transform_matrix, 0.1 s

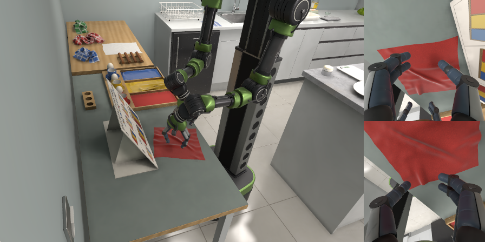R 398 16 882, 0 -1 -100, 62 -78 1, 55, tips 0 -37 145, 12 36 146, -12 36 146. L 533 126 883, -1 1 -100, 62 -79 -2, 56, tips 0 37 146, 12 -35 147, -12 -36 146. Base. Camera 1114 827 1685, -53 -61 -60, -79 61 8
right matrix: 0.781 0.625 0.002 0.398 0.625 -0.781 -0.013 0.016 -0.007 0.011 -1.000 0.882; gripper: 0.055; thumb: 0.000 -0.037 0.145; index: 0.012 0.036 0.146; middle: -0.012 0.036 0.146
left matrix: 0.788 0.615 -0.013 0.533 0.616 -0.788 0.010 0.126 -0.004 -0.016 -1.000 0.883; gripper: 0.056; thumb: 0.000 0.037 0.146; index: 0.012 -0.035 0.147; middle: -0.012 -0.036 0.146
base: 0.000 0.000 0.000

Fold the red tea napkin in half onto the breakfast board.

right matrix: 0.781 0.625 0.002 0.398 0.625 -0.781 -0.012 0.017 -0.006 0.011 -1.000 0.882; gripper: 0.056
left matrix: 0.788 0.616 -0.014 0.533 0.616 -0.788 0.010 0.126 -0.005 -0.017 -1.000 0.882; thumb: 0.000 0.037 0.145; index: 0.012 -0.036 0.147; middle: -0.012 -0.036 0.147
base: 0.007 -0.056 0.114
